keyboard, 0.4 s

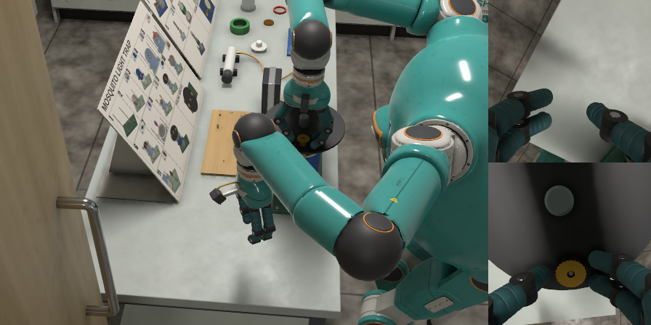R 127 924 1036, 0 100 0, 98 0 -17, 33, tips 0 -26 146, 12 25 147, -12 24 147. L 24 989 851, 0 100 0, -40 0 92, 30, tips 0 24 145, 12 -23 146, -12 -23 146. Base. Camera 1140, 1 69 72, 100 -1 0

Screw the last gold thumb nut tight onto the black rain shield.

R> r1 s1 q51 x1
